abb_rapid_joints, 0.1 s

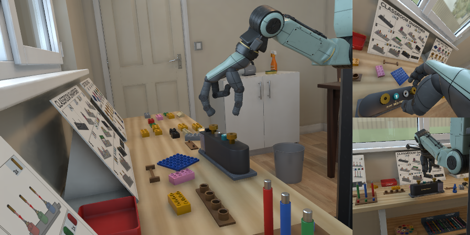R joints 4 -6 120 -27 -88 43, 490 -105 166, 0 0 -100, 62 -79 0, 54, tips 20 19 149, 30 93 150, 8 93 150, -13 48 80. Torso joints 705. Base. Camera 955 542 325, -42 -88 -21, -89 45 -9
MoveAbsJ [3.6,-6.4,120.5,-26.8,-87.6,43.0], vmax, fine, tool0;
g_MoveTo 54.1;
Set_thumb [19.5,19.5,148.6];
Set_index [30.3,92.5,150.1];
Set_middle [8.2,92.9,149.8];
Set_ring [-13.4,48.1,79.9];
Set_torso [704.9];
Set_base [0.0,0.0,0.0];

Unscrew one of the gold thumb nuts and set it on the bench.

MoveAbsJ [-0.5,-4.6,118.3,-31.5,-92.4,52.4], vmax, fine, tool0;
g_MoveTo 54.2;
Set_thumb [19.7,19.3,148.6];
Set_index [30.3,92.5,150.2];
Set_middle [8.2,92.4,149.9];
Set_ring [-13.4,48.1,79.2];
